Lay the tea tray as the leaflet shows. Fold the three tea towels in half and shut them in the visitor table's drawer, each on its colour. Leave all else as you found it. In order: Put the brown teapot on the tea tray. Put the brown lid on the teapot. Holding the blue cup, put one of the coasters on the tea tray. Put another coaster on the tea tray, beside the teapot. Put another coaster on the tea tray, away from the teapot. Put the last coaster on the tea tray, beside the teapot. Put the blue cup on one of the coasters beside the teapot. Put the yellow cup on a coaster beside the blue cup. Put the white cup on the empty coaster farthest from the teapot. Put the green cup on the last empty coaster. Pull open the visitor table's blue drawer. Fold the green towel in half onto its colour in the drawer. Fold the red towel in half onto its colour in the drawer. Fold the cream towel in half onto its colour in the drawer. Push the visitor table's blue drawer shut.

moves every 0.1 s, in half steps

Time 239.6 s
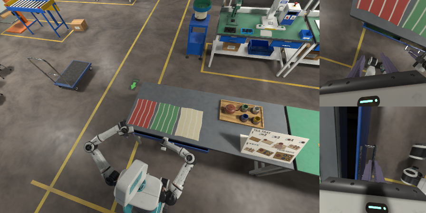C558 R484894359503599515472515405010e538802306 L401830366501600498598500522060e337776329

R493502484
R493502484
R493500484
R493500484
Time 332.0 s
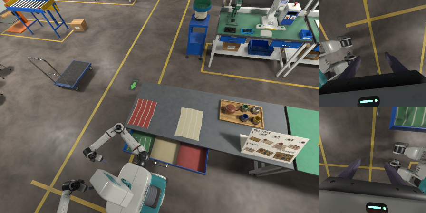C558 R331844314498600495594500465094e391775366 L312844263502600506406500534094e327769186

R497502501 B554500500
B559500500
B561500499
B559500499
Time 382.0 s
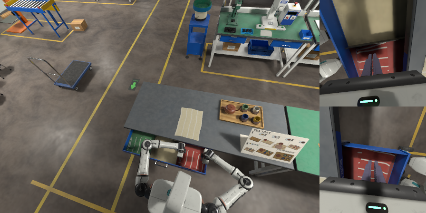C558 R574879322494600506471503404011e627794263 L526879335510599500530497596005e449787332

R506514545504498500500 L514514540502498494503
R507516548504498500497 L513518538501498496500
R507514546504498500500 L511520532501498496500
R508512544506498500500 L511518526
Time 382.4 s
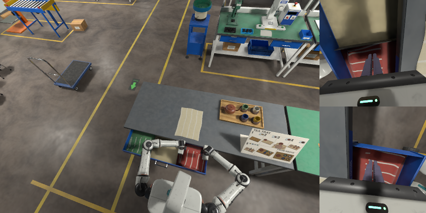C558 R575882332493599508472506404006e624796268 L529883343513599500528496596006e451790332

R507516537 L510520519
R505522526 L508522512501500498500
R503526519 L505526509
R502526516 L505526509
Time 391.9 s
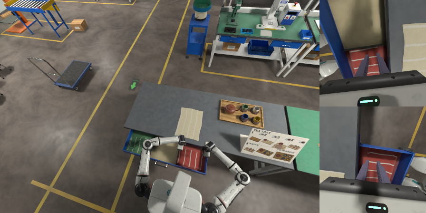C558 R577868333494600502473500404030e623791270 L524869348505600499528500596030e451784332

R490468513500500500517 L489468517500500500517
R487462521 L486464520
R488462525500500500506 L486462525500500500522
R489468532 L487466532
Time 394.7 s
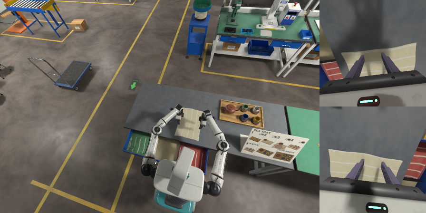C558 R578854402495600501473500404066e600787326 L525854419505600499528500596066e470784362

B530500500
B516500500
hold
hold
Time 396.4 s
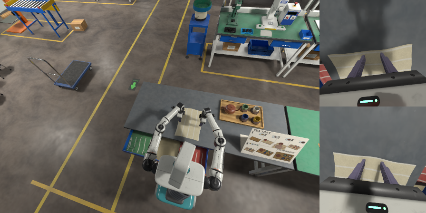C558 R581863411495600502473500404058e598792336 L528863426506600498528500596057e477790369

R501522503 L500522504
R501520503 L501518503
R499514502500502500503 L502512501500500500503
R497508501 L500508500
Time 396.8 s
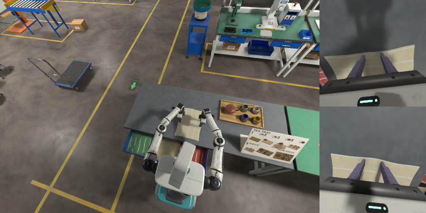C558 R580866411495600502472500404058e597794337 L529866426506600498528501596057e479792369

R500504500
L500502500
R500500500500500500496 L500500500500500500503
L501500498500500500496
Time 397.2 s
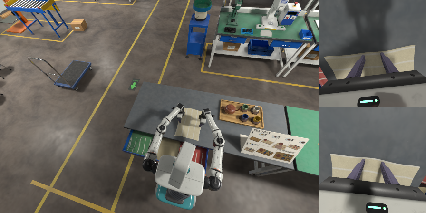C558 R580867411495600502472500404060e597794337 L529867426506600498528501596060e479793369

hold
hold
L499500502
hold
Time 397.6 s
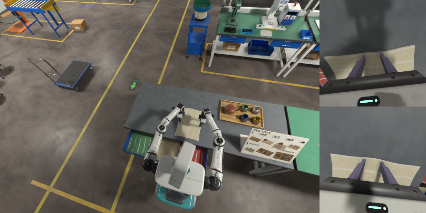C558 R580867411495600502472500404057e597794337 L529866426506600498528500596056e479793369

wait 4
L501500498
hold
hold
hold
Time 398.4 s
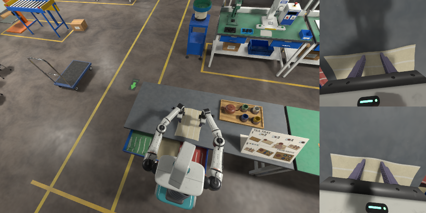C558 R580867411495600502472500404057e597794337 L529867426506600498528501596056e479793369

R499504497 L499504497
R500506496 L500506496
R500508496 L499508497
R501508498 L500508500
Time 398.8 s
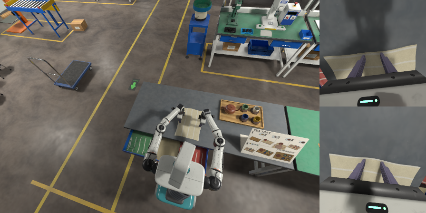C558 R580868411495600502472500404057e598795337 L529868425506600498528500596056e478793369

R500508500 L500508500
R500508500 L500508500
R500510500 L500510500
hold
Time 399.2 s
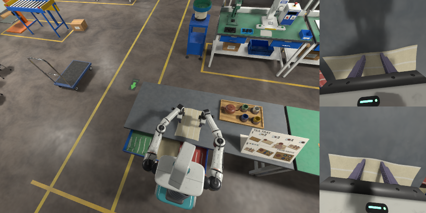C558 R580868411495600502472500404057e598795337 L529868425506600498528500596056e478793369

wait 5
R500510500500500500493 L502510501500500500492
hold
hold
L500508500
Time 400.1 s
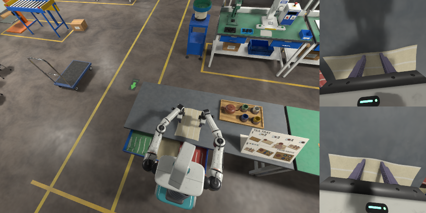C558 R580868411495600502472500404056e598795337 L529868425506600498528500596050e478793369

hold
L502510501
R499510502500500500494 L502510501498500499496
hold
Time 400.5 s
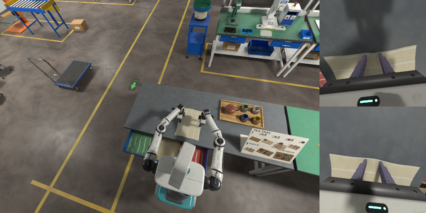C558 R580868410495600502472500404046e598795337 L529868425506600498528500596046e478793369

R501510503499500502494 L500510500500500500494
hold
R499510502500500500495 L500510500500500500494
hold
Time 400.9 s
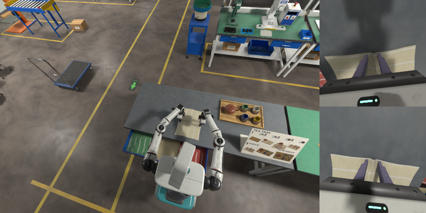C558 R580868411495600502472500404037e597795337 L529868425506600498528500596036e478793369

R500510500500498500493 L501510503498500499494
hold
R502510501499500502496 L502508501500500500495
L500510500
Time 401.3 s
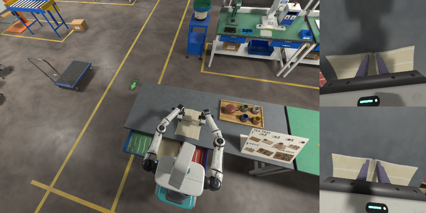C558 R580868411495600502473500404028e597795337 L529868425506600498528500596027e478793369

R502510501500500500493 L500510500500500500494
hold
R500512500500500500495 L501510503498500499495
hold
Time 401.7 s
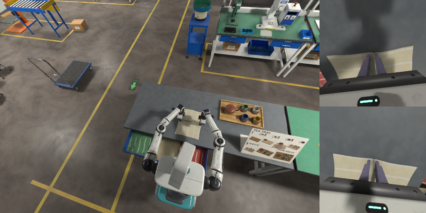C558 R580868410495600502472500404018e598795336 L529868425506600498527500596018e479793369

R501510503500500500493 L500510500500500500493
hold
R501510503500500500497 L500510500500502500497
hold
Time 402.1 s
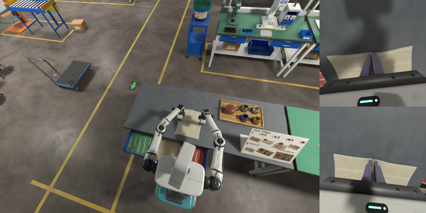C558 R580868411495600502472500404010e598795337 L529868425506600499528500596010e478793369

R500510500500500500497 L500510500498500499495
L500510500498500499495
R501510503499500502497
hold
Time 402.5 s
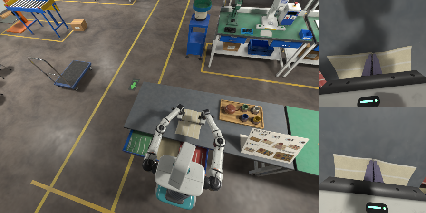C558 R580868410495600502472500404003e598795337 L529868426506600499528500596004e478793369

hold
hold
hold
hold
hold
L501512498
hold
hold
L501510498
hold
hold
hold
hold
L501512498
hold
L501510498
hold
hold
hold
R501508503 L501512498
hold
R501510503 L501510498
hold
hold
hold
hold
hold
L501512498
hold
hold
L501510498
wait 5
L501512498
hold
L501510498
hold
hold
hold
hold
L501512498
hold
L501510498
hold
hold
hold
hold
L501512498
hold
hold
L501510498
hold
hold
L501510498497500501497
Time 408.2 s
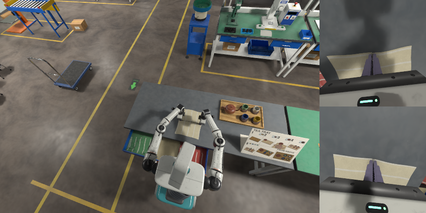C558 R580868410494600501472500404003e597795337 L529868426506600499528500596003e478793369

hold
hold
hold
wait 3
R502506501 L499508497
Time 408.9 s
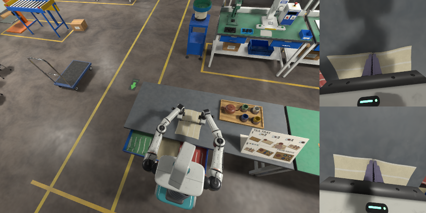C558 R580868410494600501472500404003e597795337 L529868426506600498528500596002e479793369

R502502501 L500504496
R502496501 L500498496
R500488500 L498490495
R498482499 L497482497
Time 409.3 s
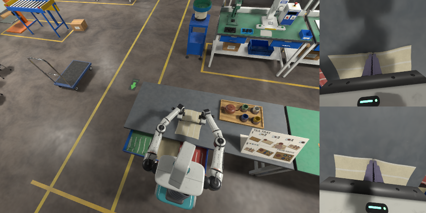C558 R580867410494600502472500404003e598794336 L529867425506600498528501596002e478793369

R498478499501500498500 L498478499
R500476500 L500476500
R503474499 L501474498
R501470498 L501472498
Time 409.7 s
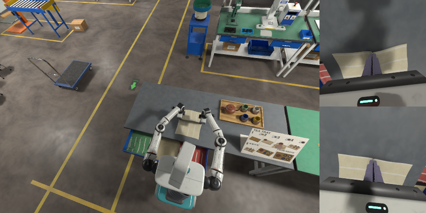C558 R580862410495600502472501404003e599791336 L529862425506600498528501596002e477790369

R498466499 L501468498
R499466497 L499466497
R500466496 L500466496
R500466496 L497466497
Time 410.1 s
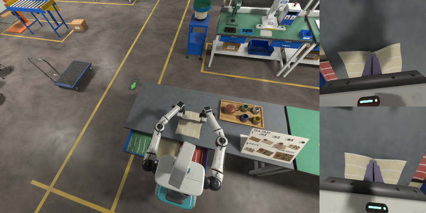C558 R580854410495600502472501404003e600787336 L529855424506600498528501596002e476786369

R500466496 L496464499
R497466497 L496464499
R497464497 L499462497
R497462497 L500464496
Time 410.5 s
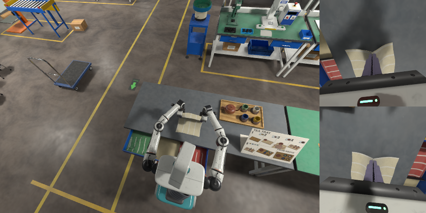C558 R580846409495600502472501404003e600784335 L528846424506600498528501596002e475781369

R497462497 L500464496
R500462496 L498462495
R500462494 L499462493
R500462494 L499462493
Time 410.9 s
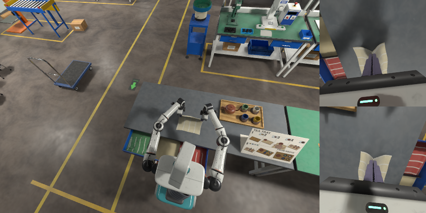C558 R579837408495600502472501404003e600779335 L528838423506600498528501596002e474777369

R498464495 L499462493
R497464497 L497462492
R496466494 L496466490
R495470485 L496472483
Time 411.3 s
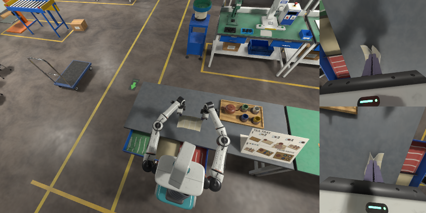C558 R579829407495600502472501404003e599775334 L527830421506600498528501596002e473773368

R496474479 L496476477
R491478473 L494478472
R489480468 L488480470
R489482468 L487482467
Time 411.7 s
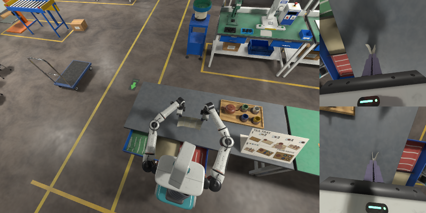C558 R577824401495600502472501404003e605773331 L526825415506600498528500596002e466769368

R491484468 L489482468
R492486471 L492484471498500499500
R491488475 L494488476
R493492480 L494492483
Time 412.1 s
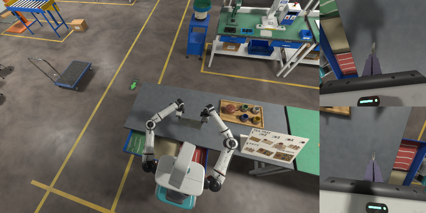C558 R575821395495600502472501404003e610771328 L524821409506600498528500596002e459766368

R495494485 L496494488
L499496493
hold
hold
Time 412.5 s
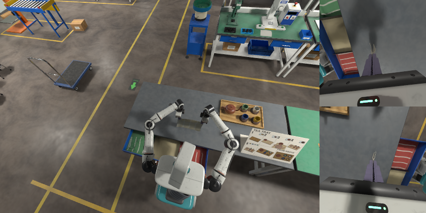C558 R574820393495600502472501404003e611770327 L523820407506600497528501596002e458766368

hold
hold
hold
hold
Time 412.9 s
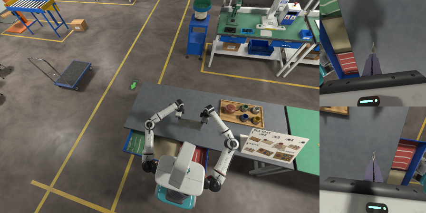C558 R574820393495600502472500404003e611770327 L523820407506600497528501596002e458766368

hold
hold
hold
hold
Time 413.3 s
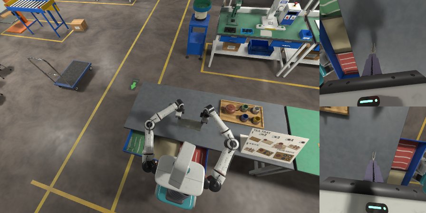C558 R574820393495600502472500404003e611770327 L523820407506600497528501596002e458766368

hold
hold
B495500506
B484500520
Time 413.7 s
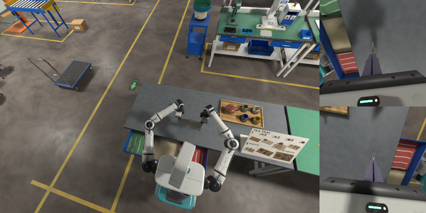C558 R574820393495600502473500404003e610771327 L522821406506600497527501596002e457766367

L496498499 B471499538
R495496496 B461498552
R494496498 B455498560
L498498499 B452497562
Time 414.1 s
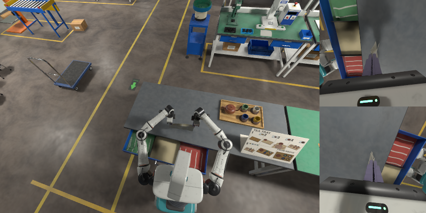C558 R551820385495600501487500401003e597770325 L498820391506600498513501599002e440766343

B455497559
B462498551
B473499537
R503504503 B485500520
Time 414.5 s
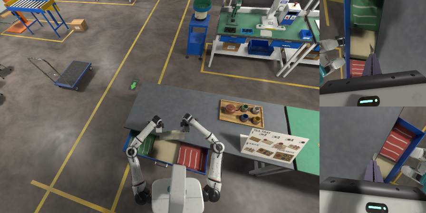C558 R528820373495600501503501400003e584770321 L475820370507600500497500600002e425766313

R505504504499500502500 L504504501
L506504502
R502500501
hold
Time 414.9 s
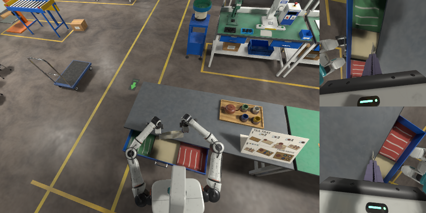C558 R528820373494600500504500400003e584771321 L475821369506600499496501600002e425766312

L498498499
hold
hold
L500500500
